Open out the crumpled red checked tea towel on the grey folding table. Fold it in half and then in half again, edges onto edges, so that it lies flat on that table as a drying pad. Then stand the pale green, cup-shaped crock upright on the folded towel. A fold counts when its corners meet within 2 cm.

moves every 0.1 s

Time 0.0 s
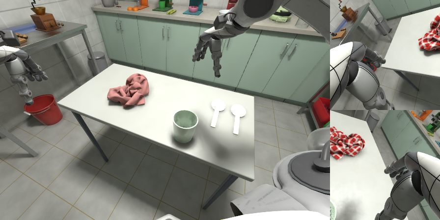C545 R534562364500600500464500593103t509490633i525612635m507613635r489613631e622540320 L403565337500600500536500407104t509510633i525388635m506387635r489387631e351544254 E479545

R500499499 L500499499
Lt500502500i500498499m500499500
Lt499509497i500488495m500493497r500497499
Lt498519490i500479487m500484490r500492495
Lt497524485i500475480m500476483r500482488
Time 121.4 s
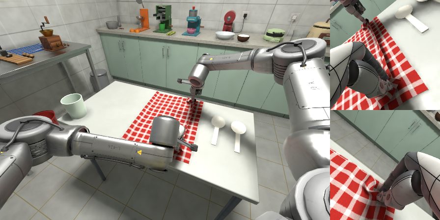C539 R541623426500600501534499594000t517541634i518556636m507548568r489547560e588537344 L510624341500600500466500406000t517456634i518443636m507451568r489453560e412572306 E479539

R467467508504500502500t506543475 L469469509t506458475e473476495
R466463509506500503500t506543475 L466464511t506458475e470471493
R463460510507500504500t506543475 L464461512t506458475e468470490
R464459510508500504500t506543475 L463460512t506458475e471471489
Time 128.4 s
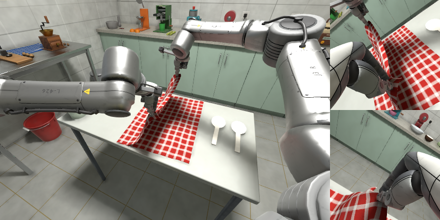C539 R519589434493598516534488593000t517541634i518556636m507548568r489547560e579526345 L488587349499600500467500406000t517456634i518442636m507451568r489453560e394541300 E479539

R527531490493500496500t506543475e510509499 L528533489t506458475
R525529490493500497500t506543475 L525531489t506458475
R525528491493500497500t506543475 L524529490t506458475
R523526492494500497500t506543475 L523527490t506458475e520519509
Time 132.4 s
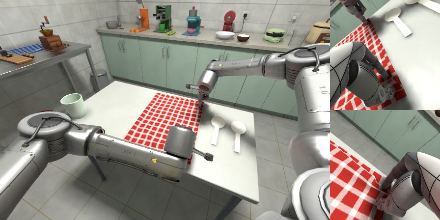C539 R552630422500600500534500594019t515526634i516575635m507547578r489544570e596540340 L521631336500600500466500406019t515473634i517425635m507453578r489456568e423571309 E479539

Rt499493500i500508500r500500502 Lt499508500i499492500m499500502r500501504
Lt500501500i500499500m499500502
R500498499t500501500i500498501 Li500502501
R500498500 L499499498m500500501
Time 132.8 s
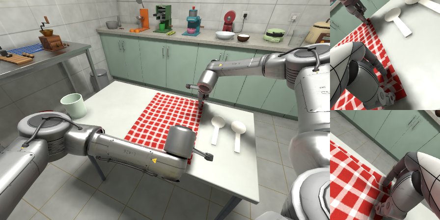C539 R552630422500600500534500594024t514523634i517579635m507547580r489544571e596540340 L521631336500600500466500406025t514477634i516420635m506453580r489457572e423572309 E479539

L499499497
R500499500
R500499500 L499499497
R500499500
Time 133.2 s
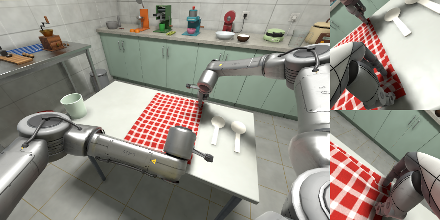C539 R553630423500600500534500594024t514523634i516579636m507547580r489544571e596540340 L521631335500600500466500406024t514477634i516421636m507453580r489457572e423572309 E479539

R500499500 L499499497
R500498500
R500498500 L500499497
R501498500
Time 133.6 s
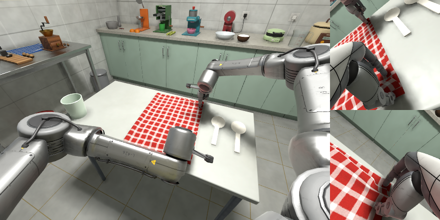C539 R553630424500600500533500594024t514523634i516579636m507547580r489544571e596540340 L521631335500600500466500406024t514477634i516421636m507453580r489457572e423572309 E479539

R501499500 L499499497
hold
hold
hold
R500495499 L500496499
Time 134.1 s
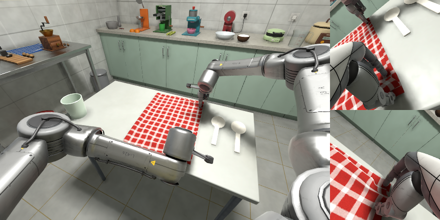C539 R553630424500600500534500594024t514523634i516579636m507547580r489544571e596540340 L521630334500600500466500406024t514477634i516421636m507453580r489457572e423572309 E479539

R500490499 L500491499
R499483499 L499484499
R498478499 L498479498
R497473500 L497473499
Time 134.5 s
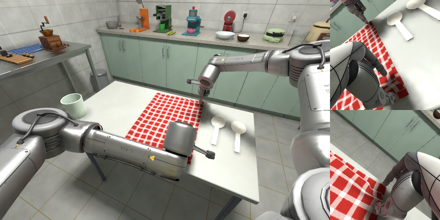C539 R553623424500600500534500594024t514523634i516579636m507547580r489544571e597538339 L521624334500600500466500406024t514477634i516421636m507453580r489457572e423569309 E479539

R496470500 L496470500e495481502
R495472500 L496473500e496479502
R496478500 L496479500
R497487500 L498488500
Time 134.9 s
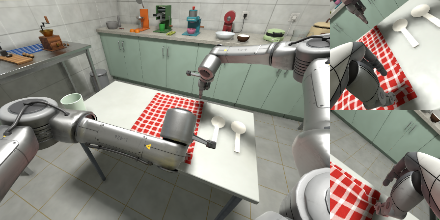C539 R551613425500600500534500594024t514523634i516579636m507547580r489544571e598534338 L519614335500600500467500406024t514477634i516421636m507453580r489457572e421561310 E479539

L499495499
hold
hold
R500508494e497501502 L504508504
R500518490 L507519509
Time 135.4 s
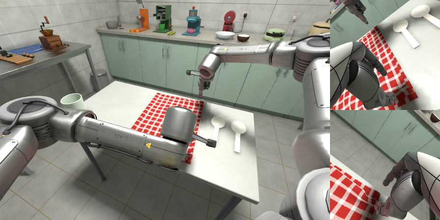C539 R551614424500600500534500594024t514523634i516579636m507547580r489544571e597533338 L520614336500600500466500406024t514477634i516421636m507453580r489457572e421561310 E479539

R501527488500499499500 L510528513
R502530489 L509530513
R501527493 L506526506501499499500
R501519499 L501520499
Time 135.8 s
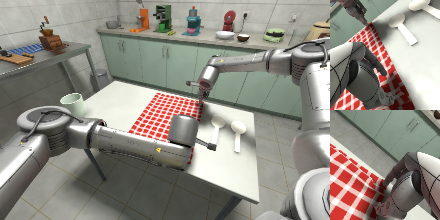C539 R552626420500600500533500594024t514523634i516579636m507547580r489544571e597537338 L523626340500600500467500406024t514477634i516421636m507453580r489457572e425569310 E479539

R501511504 L498512493
R502506508 L496507490500500500500
R504502510 L495503487e496501499
R505500512 L495501485
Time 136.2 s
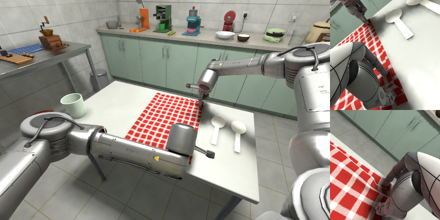C539 R553630424501600500533500594024t514523634i516579636m507547580r489544571e596540340 L522630337500600500467500405024t514477634i516421636m507453580r489457572e424572309 E479539

R505498513 L495499485
R504498513 L495499484
R504498513 L494500484
R504499513 L494500484
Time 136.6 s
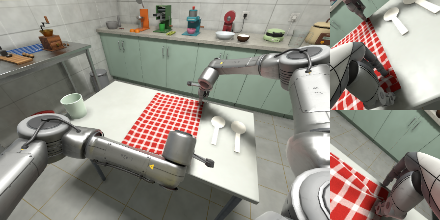C539 R555630430500600500533500594024t514523634i516579636m507547580r489544571e593542342 L520630331500600501467501406024t514477634i516421636m507453580r489457572e422573308 E479539

R504498512 L495498485
R504495511 L496496487
R503488507 L497490490
R501481502 L498482495i500501500
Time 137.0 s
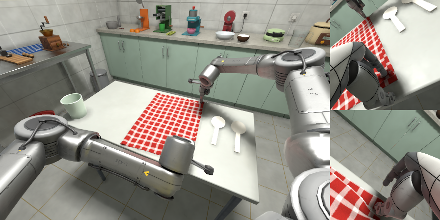C539 R557629435500600500533500594024t514523634i516579636m507547580r489544571e592543342 L519629326500600500467500406024t514477634i516421636m507453580r489457572e421573308 E479539

R498472493 L501473504e501480504
R495468486 L504468511e503475505
R494468483 L505468514e503478504
R495474484 L504474512e503482503
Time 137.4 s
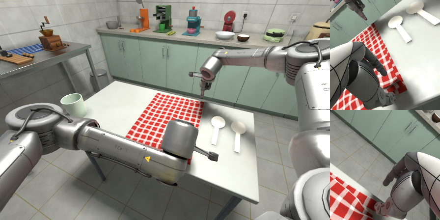C539 R556617431500600501533499594024t514523634i516579636m507547580r489544571e596536339 L520617330500600500467500406024t514477634i516421636m507453580r489457572e422564310 E479539

R497485490 L502485508
R498494495
hold
hold
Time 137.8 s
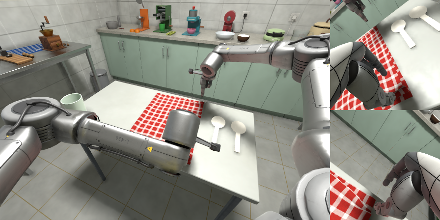C539 R555613429500600500533500594024t514523634i516579636m507547580r489544571e597534338 L521613332500600500467500406024t514477634i516421636m507453580r489457572e422561310 E479539

R498505494
R497512489
R496520485
R497523483
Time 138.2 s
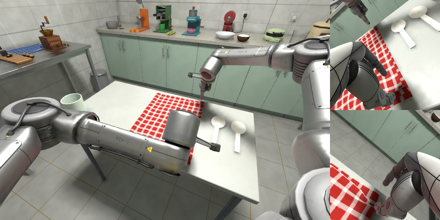C539 R554618425501600500533500594024t514523634i516579636m507547580r489544571e598535338 L521613332500600500467500406024t514477634i516421636m507453580r489457572e422561310 E479539

R497522486
R498518491
R498515496
R499512498
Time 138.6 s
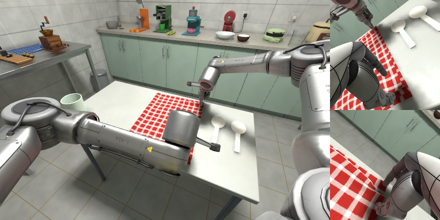C539 R553627422501600500533500594024t514523634i516579636m507547580r489544571e598538338 L521613332500600500467500406024t514477634i516421636m507453580r489457572e422561310 E479539

R499509498
R499506498
hold
R500500499
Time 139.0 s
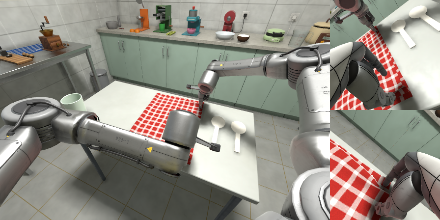C539 R553630421500600500533500594024t514523634i516579636m507547580r489544571e597539339 L521613332500600500467500406024t514477634i516421636m507453580r489457572e422561310 E479539

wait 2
Rt500501500i500498500
Rt501504500i500495500
Ri500495500
Ri500494500
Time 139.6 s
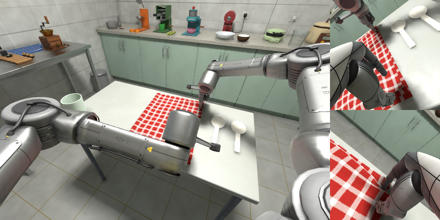C539 R553630421500600500533500594018t515526634i517574636m507547580r489544571e597539339 L521613332500600500467500406024t514477634i516421636m507453580r489457572e422561310 E479539

Rt501503501i500494500
Ri500494500
Rt501504500i500494500
Rt501506500i500494500
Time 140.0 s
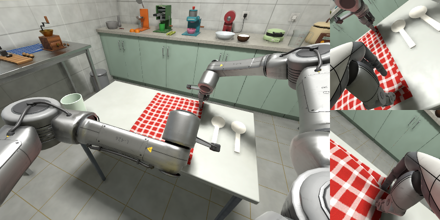C539 R553630421500600500533500594011t515529634i517567636m507547580r489544571e597539339 L521613332500600500467500406024t514477634i516421636m507453580r489457572e422561310 E479539

Rt501506500i500494500
Ri501494500
Rt501505500i501494500
Rt501505500i501494500
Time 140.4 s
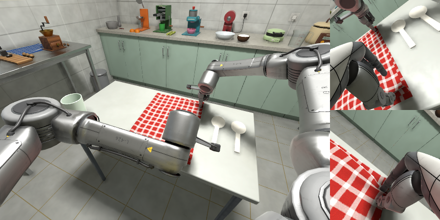C539 R553630421500600500533500594001t516536635i518560636m507547580r489544571e597539339 L521613332500600500467500406024t514477634i516421636m507453580r489457572e422561310 E479539

Rt501505500i501494500
Rt501505500i501493499
Rt501505500i501493498
Rt501506500
